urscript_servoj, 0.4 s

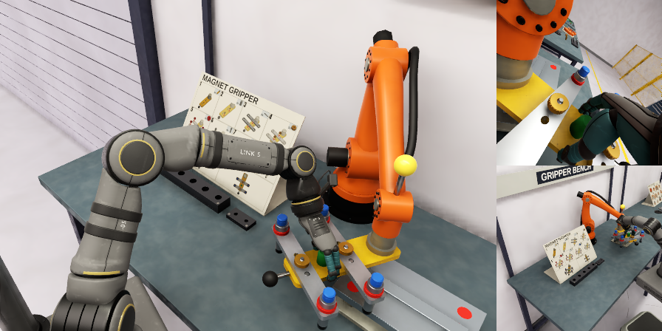R joints -50 39 -59 92 -6 68 108, 495 -63 142, 12 -4 -99, -28 -96 1, 61, tips 11 1 104, 16 75 105, 4 75 105. Torso joints 556. Base. Camera 62 -416 782, 45 67 -60, 83 -55 1
servoj([-0.8673, 0.6807, -1.0314, 1.6118, -0.0990, 1.1799, 1.8794])
rq_move(61)
set_thumb([0.011, 0.001, 0.104])
set_index([0.016, 0.075, 0.105])
set_middle([0.004, 0.075, 0.105])
set_torso([0.556])
set_base([0.000, 0.000, 0.0000])

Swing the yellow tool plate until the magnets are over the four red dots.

servoj([-0.7175, 0.7015, -0.9822, 1.5529, -0.0943, 1.0615, 1.7126])
rq_move(108)
set_thumb([0.014, 0.029, 0.102])
set_index([0.017, 0.060, 0.104])
set_middle([0.004, 0.067, 0.104])
set_base([0.000, 0.000, 0.0002])
